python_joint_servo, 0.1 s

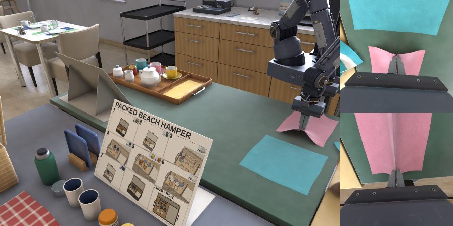R joints -50 61 -3 107 -22 29 70, 307 95 59, 0 0 -100, -2 -100 0, 2. L joints -13 58 -3 88 -26 41 30, 513 90 55, 0 0 -100, -3 -100 0, 2. Torso joints 575. Base. Camera 1601 283 711, -66 -56 -51, -63 77 -3
right.servo_j([-0.865, 1.064, -0.054, 1.872, -0.393, 0.501, 1.228])
right.gripper.move(0.002)
left.servo_j([-0.235, 1.016, -0.059, 1.539, -0.453, 0.710, 0.532])
left.gripper.move(0.002)
torso.move(0.575)
base.move(0.000, 0.000, 0.000)

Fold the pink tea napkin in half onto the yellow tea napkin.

right.servo_j([-0.866, 1.018, -0.041, 1.875, -0.381, 0.547, 1.217])
right.gripper.move(0.000)
left.servo_j([-0.243, 0.984, -0.054, 1.545, -0.446, 0.739, 0.528])
